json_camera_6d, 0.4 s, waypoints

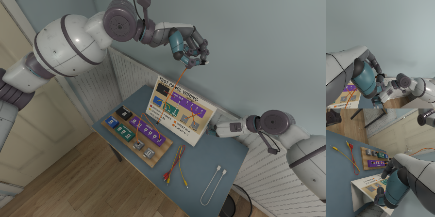R 261 103 711, -1 14 99, -100 5 -2, 17, tips 24 32 133, 25 85 135, 9 54 93. L 117 -140 453, 65 75 13, -62 62 -48, 1, tips 24 -42 134, 27 -70 136, 9 -56 78. Base. Camera 910, 3 -61 -80
{"right": {"position": [0.261, 0.103, 0.711], "rotation": [0.047, 0.990, -0.135, -0.999, 0.045, -0.016], "gripper": 0.017, "thumb": [0.024, 0.032, 0.133], "index": [0.025, 0.085, 0.135], "middle": [0.009, 0.054, 0.093]}, "left": {"position": [0.117, -0.140, 0.453], "rotation": [0.439, -0.230, -0.868, -0.620, 0.622, -0.478], "gripper": 0.001, "thumb": [0.024, -0.042, 0.134], "index": [0.027, -0.070, 0.136], "middle": [0.009, -0.056, 0.078]}, "base": [0.000, 0.000, 0.000]}

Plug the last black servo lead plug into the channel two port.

{"right": {"position": [0.205, 0.097, 0.721], "rotation": [0.264, 0.964, 0.025, -0.949, 0.264, -0.170], "gripper": 0.017, "thumb": [0.024, 0.032, 0.133], "index": [0.025, 0.085, 0.135], "middle": [0.009, 0.054, 0.092]}, "left": {"position": [0.118, -0.139, 0.453], "rotation": [0.439, -0.230, -0.869, -0.624, 0.617, -0.479], "gripper": 0.000, "thumb": [0.026, -0.052, 0.129], "index": [0.029, -0.061, 0.131], "middle": [0.009, -0.056, 0.077]}, "base": [0.000, 0.000, 0.000]}
